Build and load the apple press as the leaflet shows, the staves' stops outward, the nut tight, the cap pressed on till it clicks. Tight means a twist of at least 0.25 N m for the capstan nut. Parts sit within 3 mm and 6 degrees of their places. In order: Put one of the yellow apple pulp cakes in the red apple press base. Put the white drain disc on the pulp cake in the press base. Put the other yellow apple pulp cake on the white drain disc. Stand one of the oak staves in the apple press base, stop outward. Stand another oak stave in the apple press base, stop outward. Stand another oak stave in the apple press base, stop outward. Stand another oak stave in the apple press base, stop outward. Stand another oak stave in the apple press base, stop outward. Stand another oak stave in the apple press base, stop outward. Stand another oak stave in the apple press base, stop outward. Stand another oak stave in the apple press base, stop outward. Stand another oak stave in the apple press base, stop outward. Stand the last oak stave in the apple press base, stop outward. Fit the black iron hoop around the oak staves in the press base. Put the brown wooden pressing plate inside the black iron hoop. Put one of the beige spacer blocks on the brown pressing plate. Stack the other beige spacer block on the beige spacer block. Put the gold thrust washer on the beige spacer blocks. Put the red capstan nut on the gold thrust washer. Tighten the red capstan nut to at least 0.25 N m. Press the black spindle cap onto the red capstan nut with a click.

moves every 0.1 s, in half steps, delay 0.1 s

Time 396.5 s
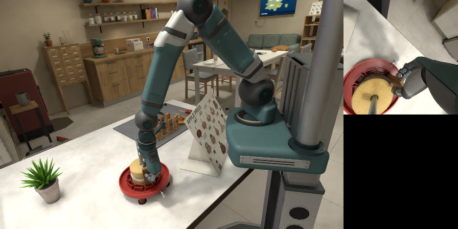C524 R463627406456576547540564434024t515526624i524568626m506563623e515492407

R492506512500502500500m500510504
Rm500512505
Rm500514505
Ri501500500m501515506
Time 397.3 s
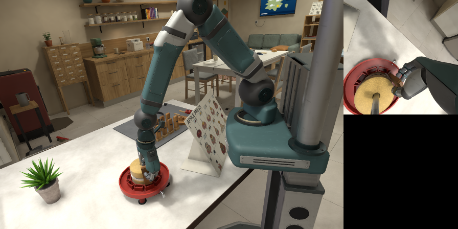C524 R462627407456576547539564433025t515526624i524568626m506563623e515492408

R495508506501506496500t500499500i499501499m501521506
R492504503499518489500m500521506
R489502501500524484500m500521506
R489502501502526483500i499499500
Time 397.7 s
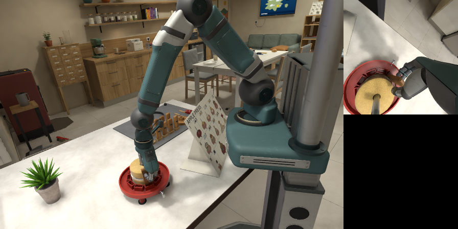C524 R462626406464578551536562430030t515525624i524570625m506569625e514493407

R490502502502520486500
R495504503501510493500
Ri500497500m500513504
R500508503500502500500i500496500
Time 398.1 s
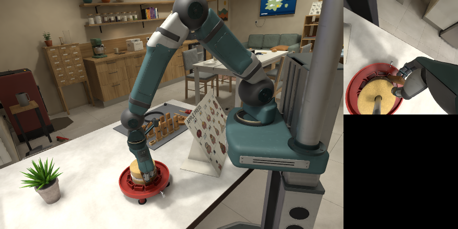C524 R461625406475580555533560427032t515525624i524571625m506573626e512495407

Ri500496500m501511504
Rm501511503
Rt500504500i500499499m500501500
Rm500499499
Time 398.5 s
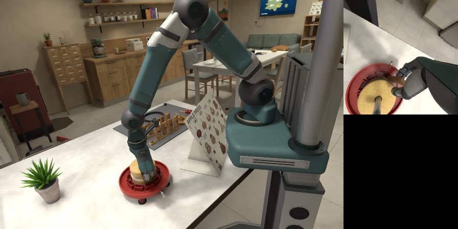C524 R461625406475580555532560427031t515525624i524570626m507571627e512495407

Rm500499499
Rt500503500i500501500
Rt500503500
Rm500501501
